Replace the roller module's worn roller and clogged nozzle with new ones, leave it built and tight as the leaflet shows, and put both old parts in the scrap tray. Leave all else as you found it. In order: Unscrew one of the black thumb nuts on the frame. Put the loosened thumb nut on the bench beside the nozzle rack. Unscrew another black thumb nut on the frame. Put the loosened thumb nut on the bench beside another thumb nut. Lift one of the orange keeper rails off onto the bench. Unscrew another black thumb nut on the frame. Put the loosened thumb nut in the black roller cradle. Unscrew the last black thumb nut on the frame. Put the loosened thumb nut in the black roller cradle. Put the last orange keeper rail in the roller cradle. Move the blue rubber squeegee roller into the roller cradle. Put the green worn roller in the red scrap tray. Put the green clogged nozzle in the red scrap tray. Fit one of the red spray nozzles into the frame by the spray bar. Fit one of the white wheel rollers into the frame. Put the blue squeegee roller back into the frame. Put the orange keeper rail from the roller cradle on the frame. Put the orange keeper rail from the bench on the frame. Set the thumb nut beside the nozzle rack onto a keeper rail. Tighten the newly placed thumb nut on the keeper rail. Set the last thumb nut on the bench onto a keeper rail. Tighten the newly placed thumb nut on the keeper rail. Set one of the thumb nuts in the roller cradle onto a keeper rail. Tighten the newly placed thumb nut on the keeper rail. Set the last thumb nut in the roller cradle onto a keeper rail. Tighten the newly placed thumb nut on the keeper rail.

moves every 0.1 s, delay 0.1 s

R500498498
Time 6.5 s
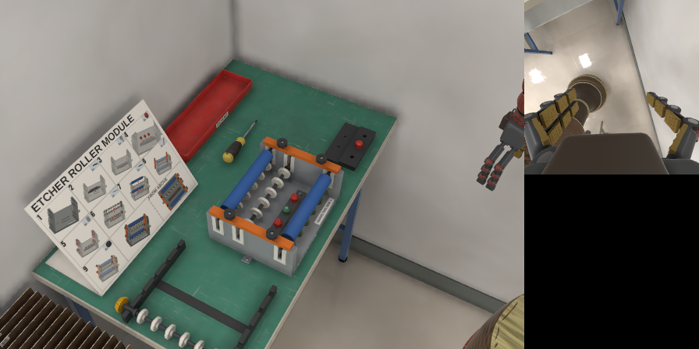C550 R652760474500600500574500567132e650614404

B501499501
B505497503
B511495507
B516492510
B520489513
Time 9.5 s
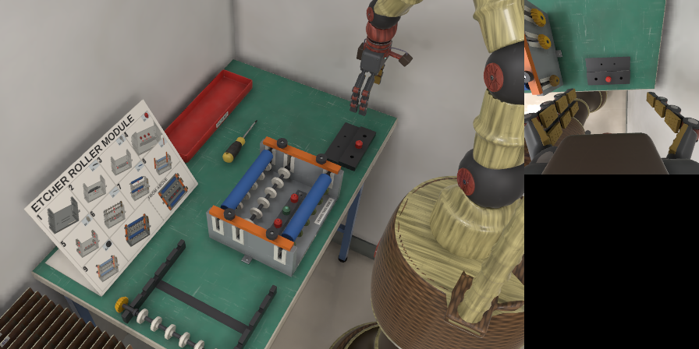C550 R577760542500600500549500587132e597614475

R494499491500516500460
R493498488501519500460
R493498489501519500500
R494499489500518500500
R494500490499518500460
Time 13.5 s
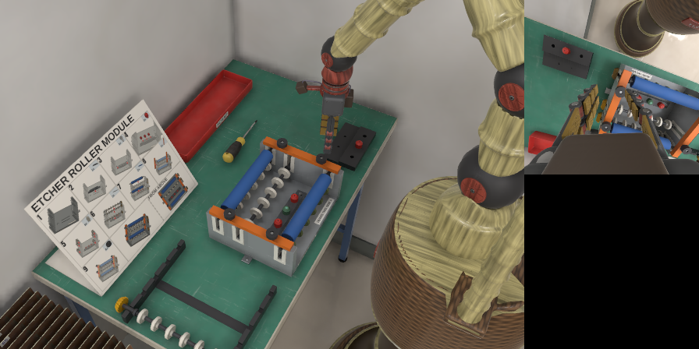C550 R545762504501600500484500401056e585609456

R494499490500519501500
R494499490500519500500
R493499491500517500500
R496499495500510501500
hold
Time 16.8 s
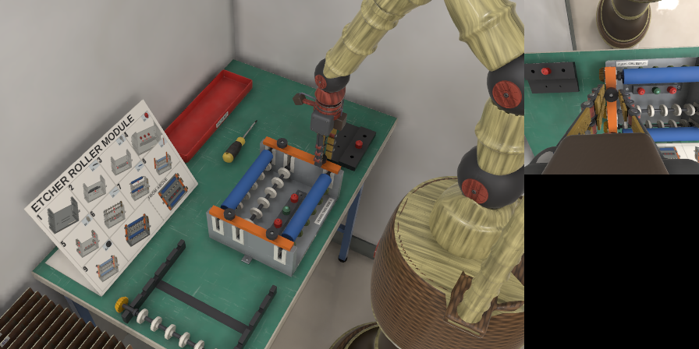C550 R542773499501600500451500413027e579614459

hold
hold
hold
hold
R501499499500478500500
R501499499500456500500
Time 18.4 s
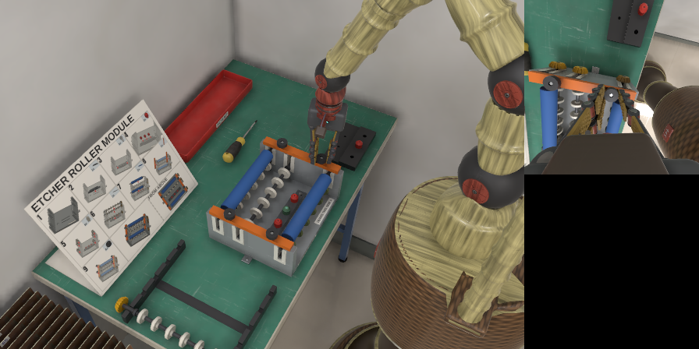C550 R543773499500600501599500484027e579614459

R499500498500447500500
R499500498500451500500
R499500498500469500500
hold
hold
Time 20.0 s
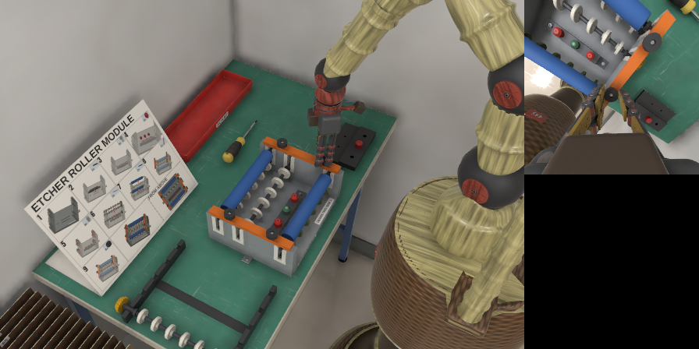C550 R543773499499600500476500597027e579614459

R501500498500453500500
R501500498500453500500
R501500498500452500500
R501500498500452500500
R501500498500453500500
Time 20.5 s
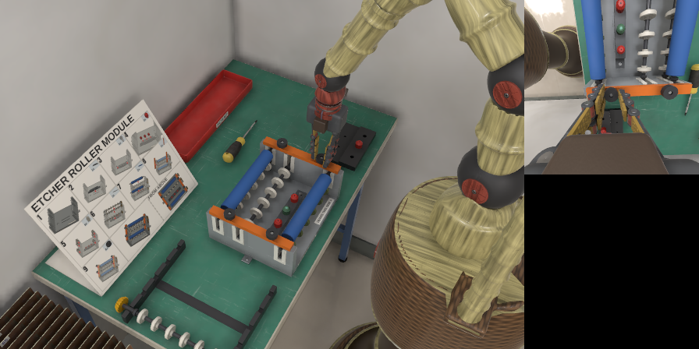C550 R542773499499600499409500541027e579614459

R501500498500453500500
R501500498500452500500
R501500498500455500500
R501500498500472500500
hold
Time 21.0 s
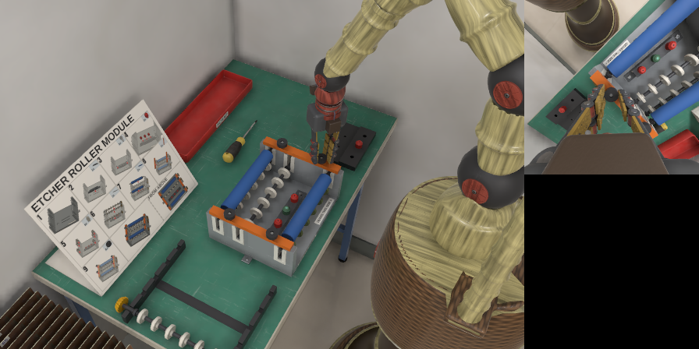C550 R542773499500600499407500464027e579614459

hold
hold
R501497499
R501495499
hold
R501494499
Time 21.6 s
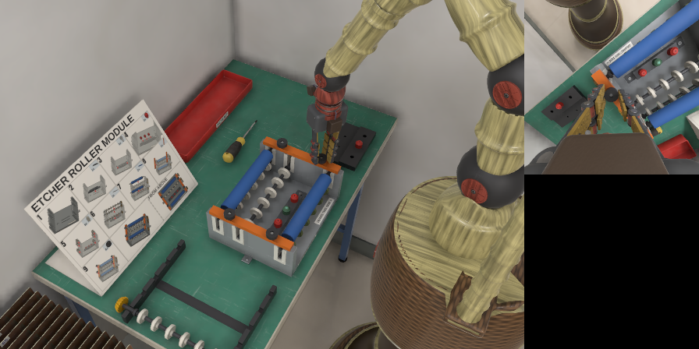C550 R542773499500600499410500457027e579614459

hold
hold
R501497499500500500515
R501499499
hold
R501499499500504500500
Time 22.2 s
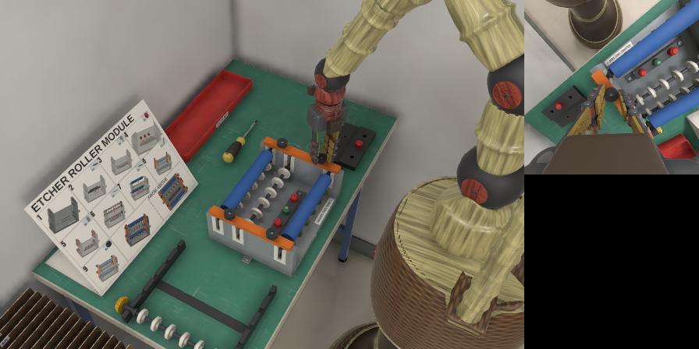C550 R542773499500600499410500457027e579614459

R501499499500522500500
R501499499500542500500
R501499499500552500500
R501499499500554500500
R501499499500554500500
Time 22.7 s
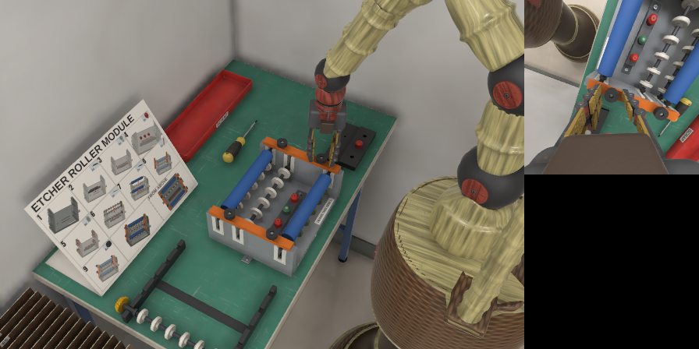C550 R542773499500600499402500518042e579614459

R501499499500553500500
R501498500500553500500
R500498500500554500500
R500498499500554500500
R501499499500553500500
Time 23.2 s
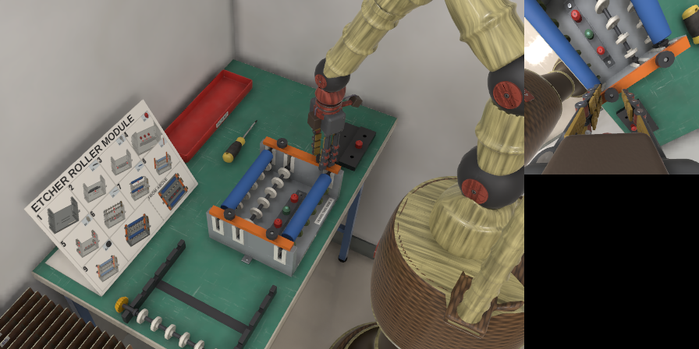C550 R542773499499600500464500593042e579614459

R501499499500553500500
R501499499500554500500
R501499500500554500500
R501498500500553500500
R501498499500553500500
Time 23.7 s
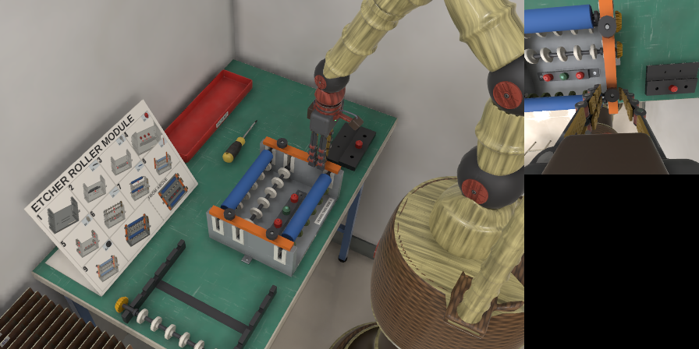C550 R543773499500600501560500580042e579614459

R501498499500553500500
R501499499500554500500
R501499500500554500500
R501499500500553501500
R501498499500553501500
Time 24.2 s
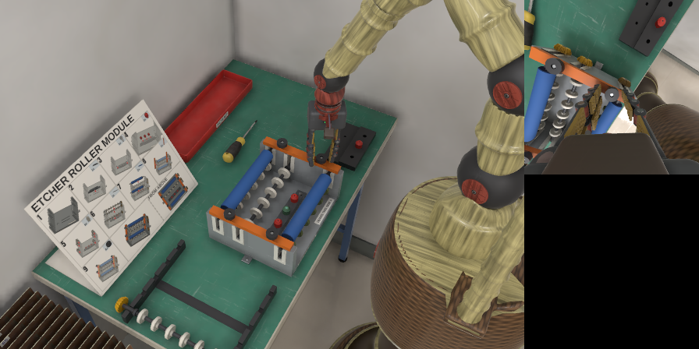C550 R542773499501600501600499492042e579614459

R501498499500554500500
R501498499500554500500
R501499499500553500500
R501499499500553500500
R501499499500553500500
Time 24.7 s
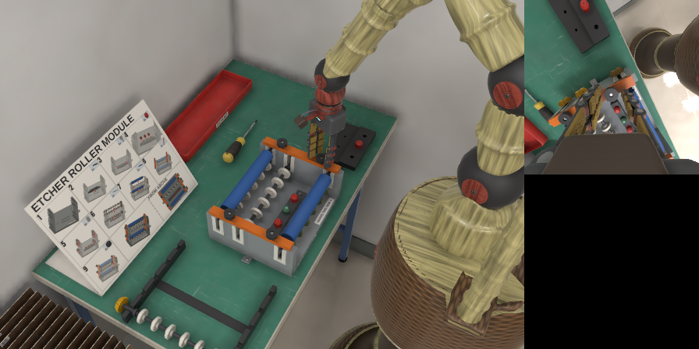C550 R542773498501600500546500411042e579614459

R501498499500554500500
R501498500500554500500
R500499500501550500500
R500499499501531500500
hold
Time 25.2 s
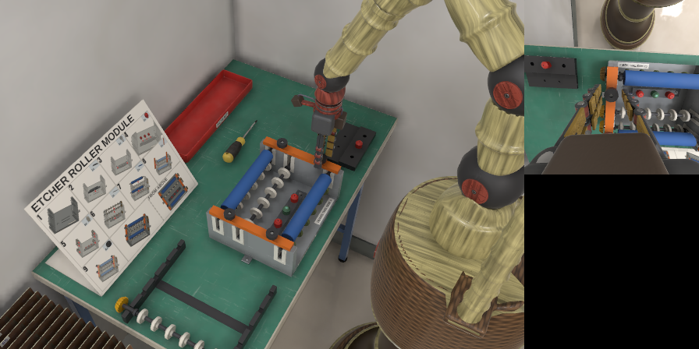C550 R542773499501600500454500411042e579614459

R501498499500501500500
R501498499500500500476
R501499500
hold
hold
hold
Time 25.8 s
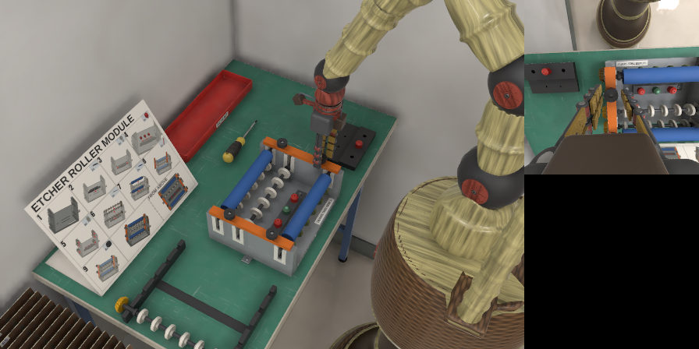C550 R542773499501600500451500413037e579614459

R501498499
hold
hold
hold
hold
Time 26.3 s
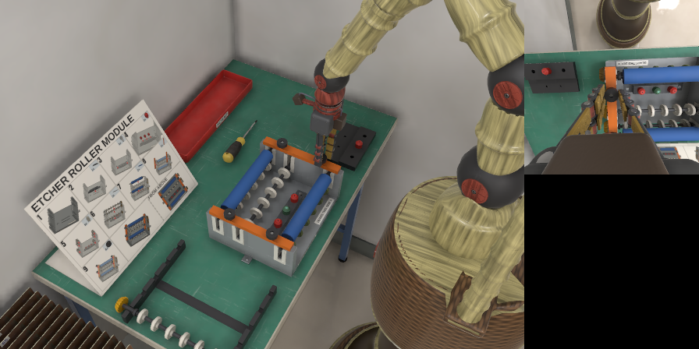C550 R542773499501600500451500413027e579614459

R501496499
R501493499500496500500
R501493499500478500500
R501493499500460500500
R501493499500451500500
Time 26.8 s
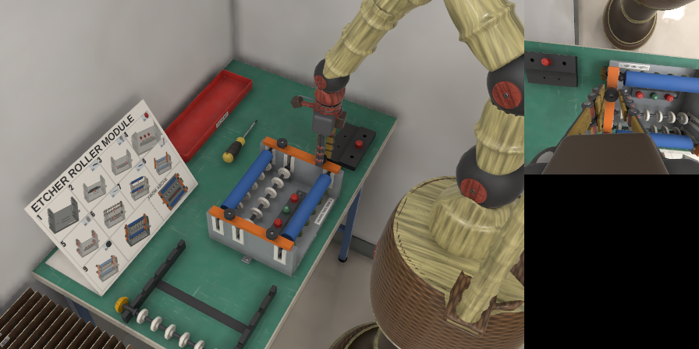C550 R542773499501600500464500407027e579614459

R501493499500449500500
R500493499500449500500
R500493499500449500500
R500493499500449500500
R500493499500449500500
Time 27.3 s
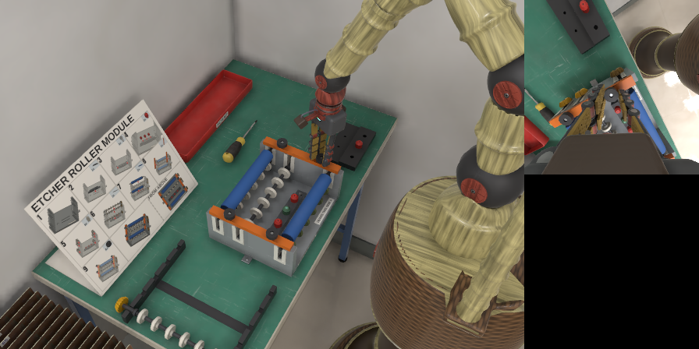C550 R542773499501600501554500416027e579614458

R500493499500449500500
R500493499500452500500
R500493499500470500500
R500493499500489500500
hold
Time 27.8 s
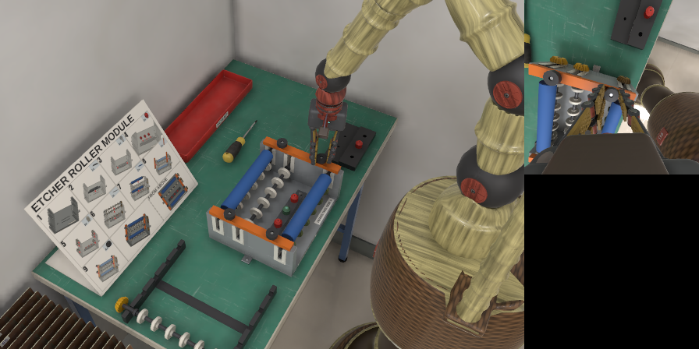C550 R543773499500600501598500482027e579614458

hold
R500493499500479500500
R499493499500457500500
R499493499500450500500
R499493499500449500500
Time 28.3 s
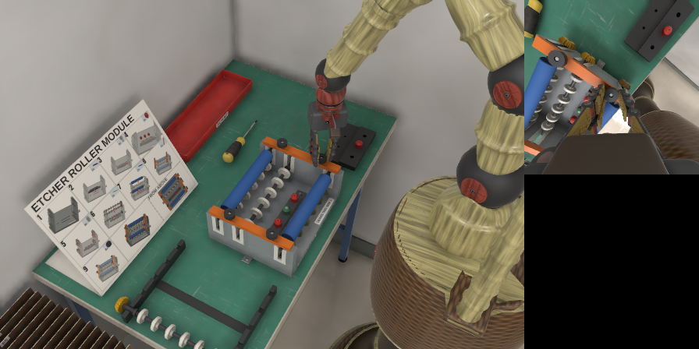C550 R543773499500600501599500515027e579614459

R499493499500449500500
R500493499500449500500
R500494498500449500500
R500494498500449500500
R500494498500449500500
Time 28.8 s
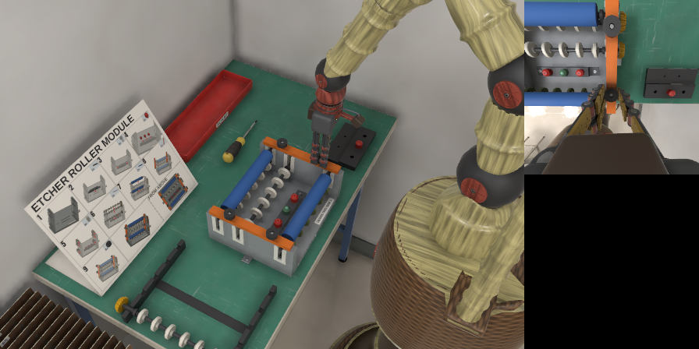C550 R543773499499600500536500593027e579614459

R500494498500452500500
R500494498500470500500
R500494498500489500500
hold
hold
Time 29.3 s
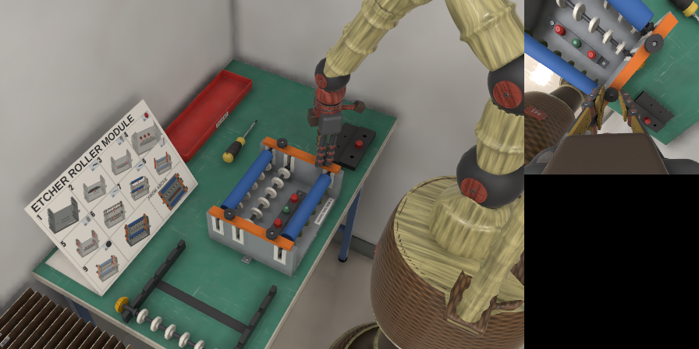C550 R543773499499600500481500598027e579614459

R500494498500480500500
R500494498500459500500
R500494498500452500500
R500494498500452500500
R500494498500451500500
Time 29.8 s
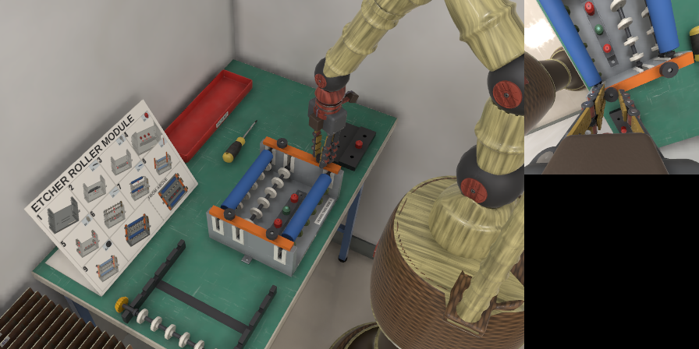C550 R543773499499600499438500579027e579614459

R500494498500451500500
R501494498500451500500
R501494498500451500500
R501494498500451500500
R501494498500455500500
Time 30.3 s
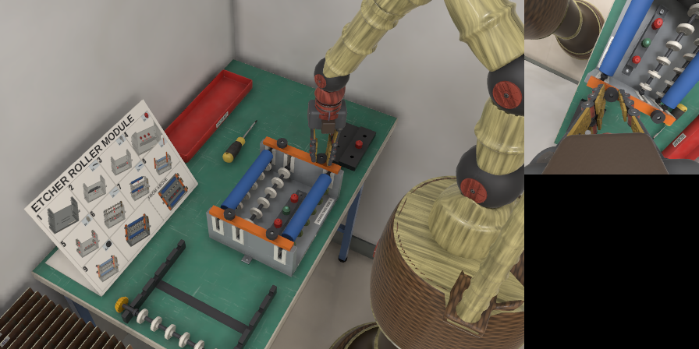C550 R542773499500600499401500490027e579614459

R501494498500472500500
R501494498500489500500
hold
hold
R501496498500501500515
R501498498
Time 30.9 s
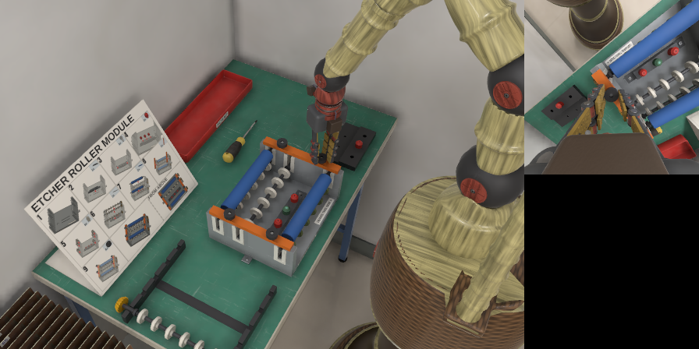C550 R542773499500600500410500456027e579614458

hold
R501498498500504500500
R500499500500522500500
R500499500500542500500
R500499500500552500500
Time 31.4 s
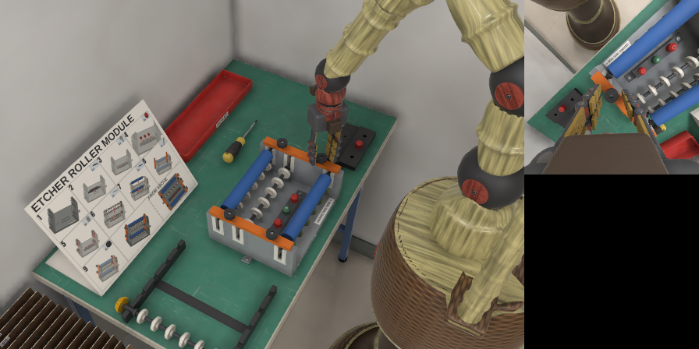C550 R542773499500600500405500470042e579614459

R500498500500554500500
R501498499500554500500
R501498499500553500500
R501499499500553500500
R501499500500554500500
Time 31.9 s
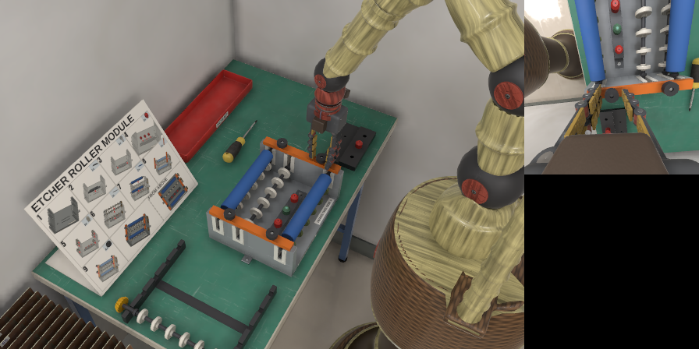C550 R542773499500600499423500564042e579614459

R501499500500554500500
R501498500500553500500
R501498499500553500500
R501498499501554500500
R501498499500554500500
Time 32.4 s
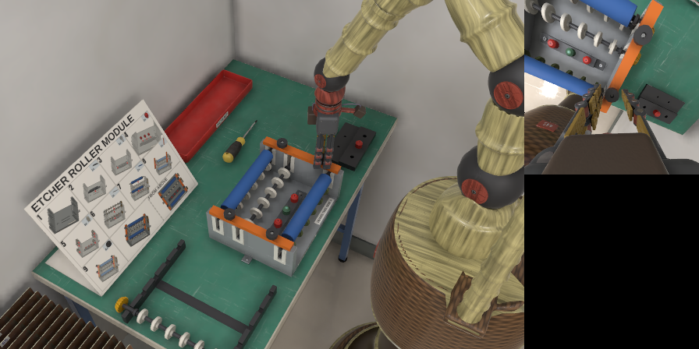C550 R543773499500600500513500599042e579614459

R501498499500553500500
R501499500500553500500
R500499500500554500500
R501499499500554500500
R501498499500553500500
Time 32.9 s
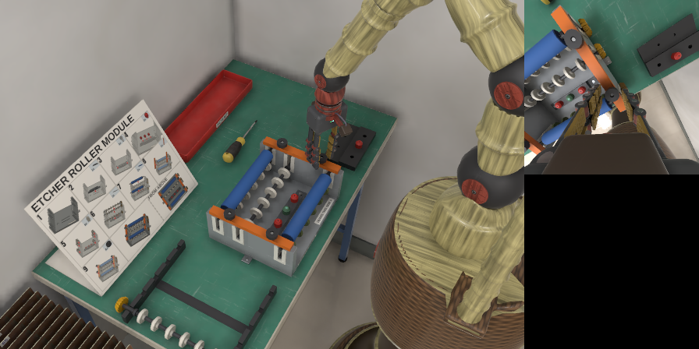C550 R542773499500600501591500541042e579614459

R501498499500553500500
R501498500501554500500
R501499500501554500500
R501499499500553501500
R501498499500553501500
